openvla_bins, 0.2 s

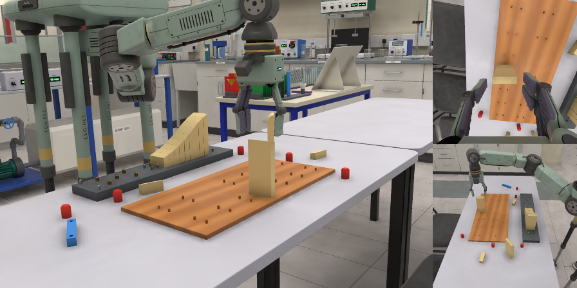R 93 -36 928, 3 97 23, -84 -10 53, 69. Base. Camera 1081, -4 -98 -22

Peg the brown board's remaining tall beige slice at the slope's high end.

128 128 128 128 128 128 147 128 128 128
